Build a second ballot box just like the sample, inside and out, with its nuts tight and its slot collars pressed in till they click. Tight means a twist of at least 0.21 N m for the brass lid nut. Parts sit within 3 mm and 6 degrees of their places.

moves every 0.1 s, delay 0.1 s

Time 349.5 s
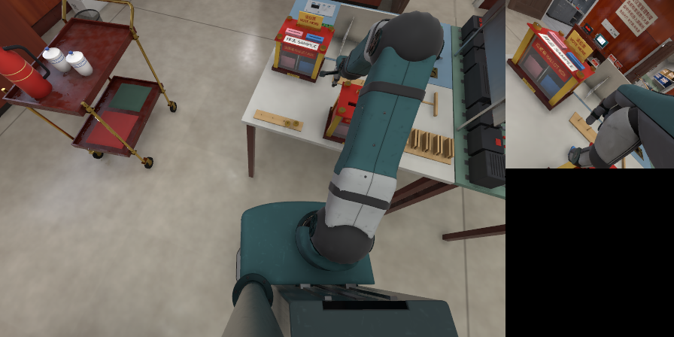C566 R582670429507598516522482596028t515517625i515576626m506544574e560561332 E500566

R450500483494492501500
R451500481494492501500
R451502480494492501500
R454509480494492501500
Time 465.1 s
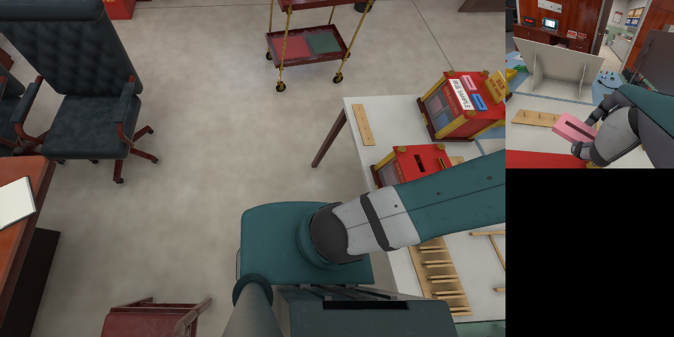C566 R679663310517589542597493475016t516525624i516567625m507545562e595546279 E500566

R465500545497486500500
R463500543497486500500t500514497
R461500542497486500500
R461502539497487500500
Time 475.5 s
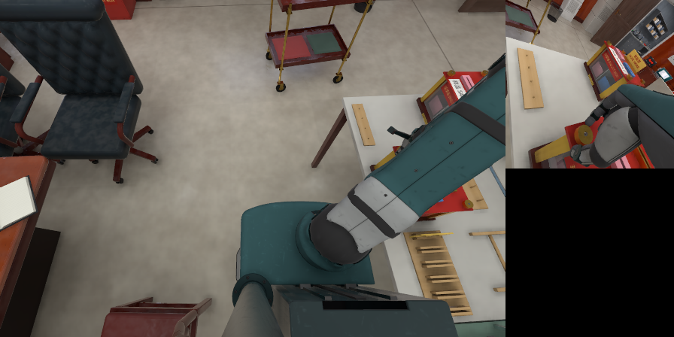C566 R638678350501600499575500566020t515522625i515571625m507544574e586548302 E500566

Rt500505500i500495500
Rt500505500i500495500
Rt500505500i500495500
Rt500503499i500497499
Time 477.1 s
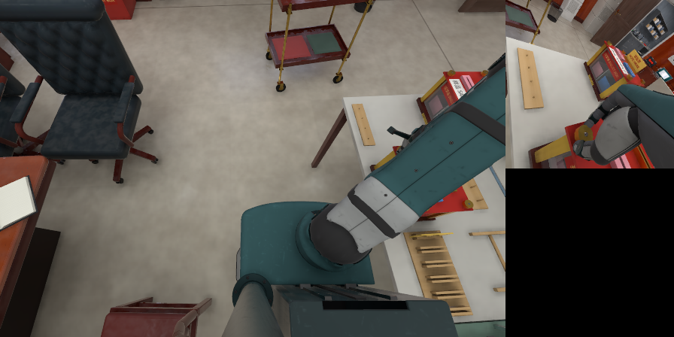C566 R638678350501600499575500566011t515529624i515565625m507544564e586548302 E500566

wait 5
Rt501508498i501493498m500500501
Rt500496500i500504500m500500502
Rt498495500i502505500m500500503
Rt493497500i507502500m500500503
Rt487502500i512498500
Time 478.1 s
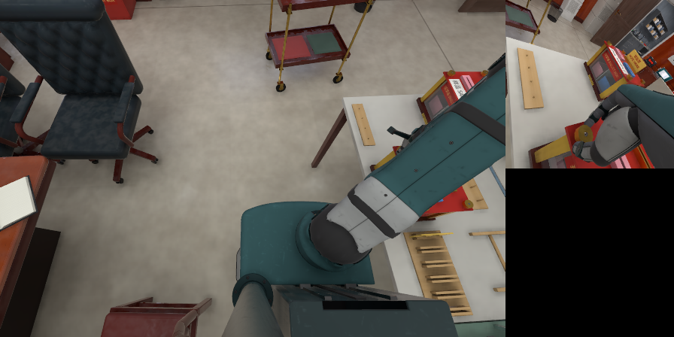C566 R638678350501600499575500566015t515526624i516568625m507544565e586548302 E500566

Rt485507500i513493500m500500502
Rt490509500i509492500
Rt500510500i502491499m500500502
Rt509513499i495487497
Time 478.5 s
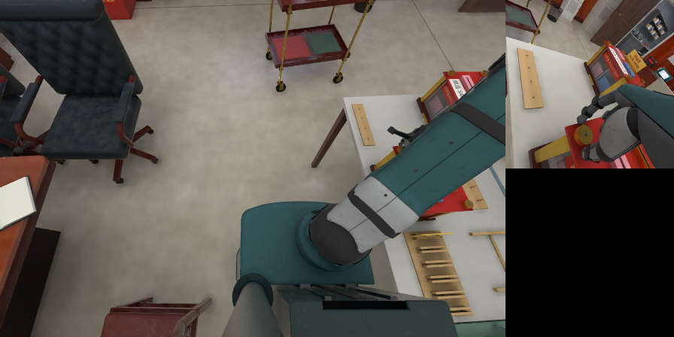C566 R638678350501600499575500566006t498532624i531562625m507544568e586548302 E500566

Rt512514498i492485496
Rt513509499i493490497
hold
Rt514509498i494490495m500500501
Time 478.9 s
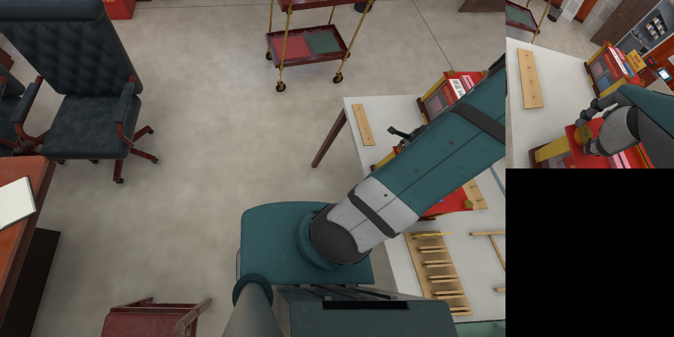C566 R638678350501600499575500566002t502534624i528558626m507544569e586548302 E500566

Rt514511497i494490495
Rt514512496i493490495
Rt514513496i493489495
Rt514514495i494488495
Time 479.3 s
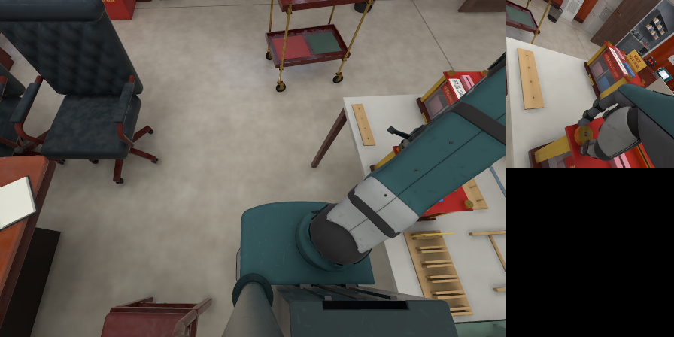C566 R638678350501600499575500566007t506531624i523562625m507544570e586548302 E500566

Rt513515495
Rt512516495
Rt507499500i497502500
Rt506496500i497505500
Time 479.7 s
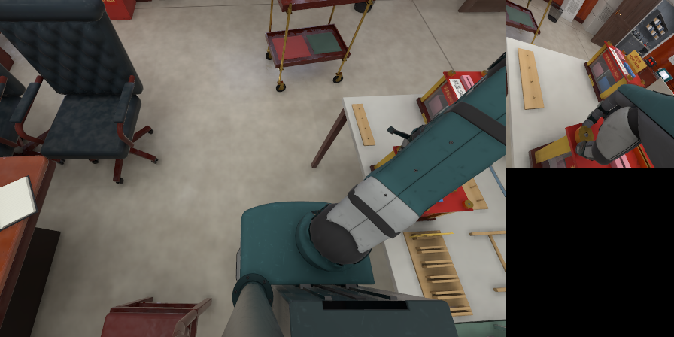C566 R638678351501600499575500566010t511529624i517564625m507544570e586548302 E500566

Rt504495500i498505500
Rt497497500i504503500
Rt489501500i511499500
Rt485506500i515495500
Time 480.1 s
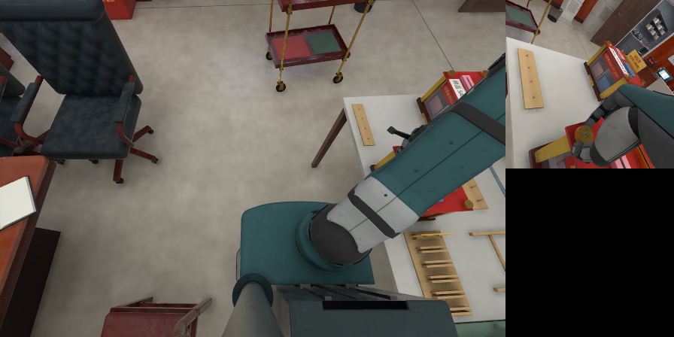C566 R638678350501600499575500566018t513524624i517569625m507544570e586548302 E500566

Rt486508500i513492500
Rt495509499i505491499
Rt505512499i497488498
Rt511515498i492486496
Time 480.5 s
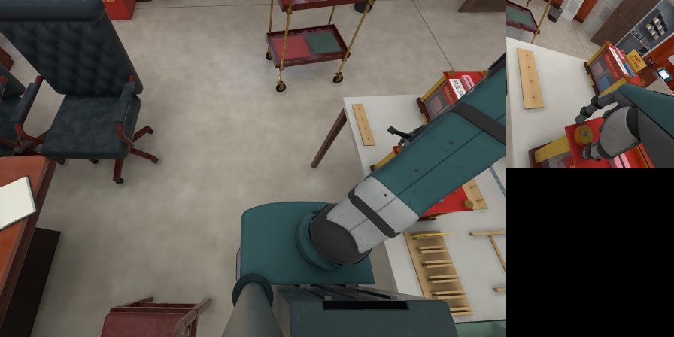C566 R638678350501600499575500566004t499533624i531560625m507544570e586548302 E500566

Rt513510499
Rt513509499i494490496
Ri494490496
Rt514510498i493490496
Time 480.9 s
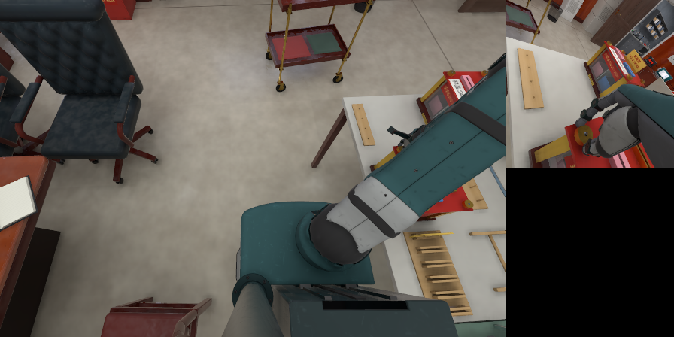C566 R638678350501600499575500566002t501534624i528558625m507544570e586548302 E500566

Rt516510497i493490495
Rt516511496i493490495
Rt517513496i494489495
Rt517514496i495488495
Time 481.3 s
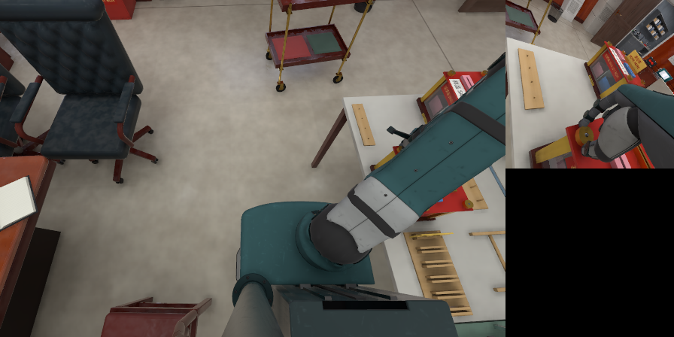C566 R638678351501600499575500566006t503532623i523561625m507544570e586548302 E500566

hold
Rt512499500i496502500
Rt512497500i497505500
Rt510496500i497506500
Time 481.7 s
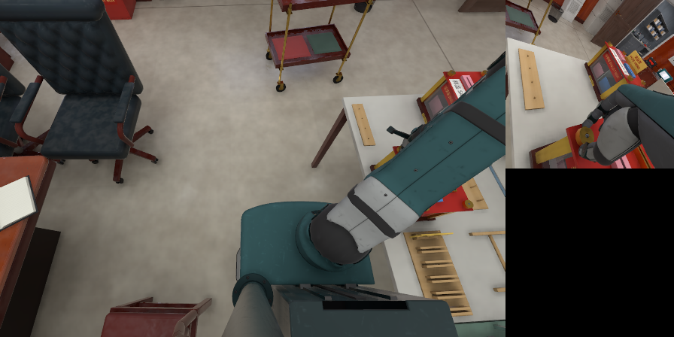C566 R637678351501600499575500567012t512528624i516565625m507544570e586548302 E500566

Rt500497500i501503500
Rt491499500i507500500
Rt485503500i514496500
Rt484507500i514493500
